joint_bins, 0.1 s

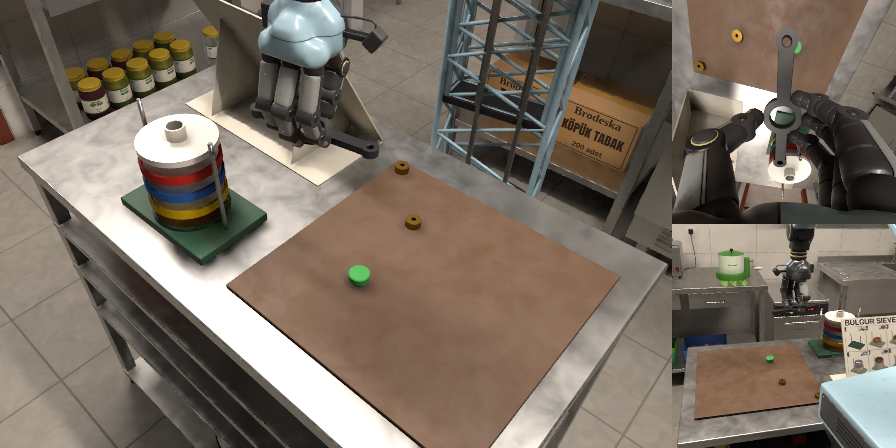R joints -10 40 -14 93 12 48 -12, 780 -8 266, 1 0 -100, 100 4 1, 51, tips 0 -40 176, 30 18 178, 0 34 178, -30 18 178. Torso joints 668. Base. Camera 1326 393 718, -60 -40 -69, -55 84 -1

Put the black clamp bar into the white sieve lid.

133 129 128 125 128 130 126 60 128 128 128 128 128 128 128 128 128 128 128 128 128 128 128 128
